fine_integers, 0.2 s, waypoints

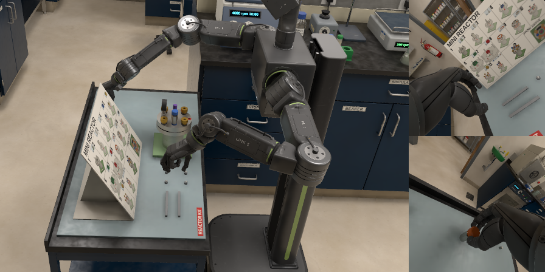R 695 -220 61, 0 0 -100, 94 -34 0, 19, tips 13 22 104, 20 53 105, 5 54 105, -8 34 55, -18 33 49. L 408 372 206, 0 0 -100, -100 0 0, 33, tips 12 -17 104, 20 -62 106, 5 -62 105, -8 -34 55, -18 -33 50. Base. Camera 452 1534 1146, -8 -82 -57, -100 4 8
69450,-21950,6138,25637,18071,-17,1862,1288,2224,10448,1989,5281,10520,525,5411,10514,-832,3389,5463,-1794,3272,4903,40821,37154,20633,-22200,22215,19,3257,1227,-1670,10421,2016,-6173,10568,495,-6202,10537,-846,-3357,5528,-1815,-3261,4982,0,0,0

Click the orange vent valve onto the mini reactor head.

69463,-21962,6121,25638,18070,-19,362,1336,3110,10201,1890,4782,10372,525,4962,10365,-834,3393,5217,-1693,3321,4699,40838,37138,20634,-22203,22218,12,3226,1241,-1634,10423,2014,-6178,10566,492,-6208,10534,-851,-3361,5525,-1796,-3252,4979,-24,2,2
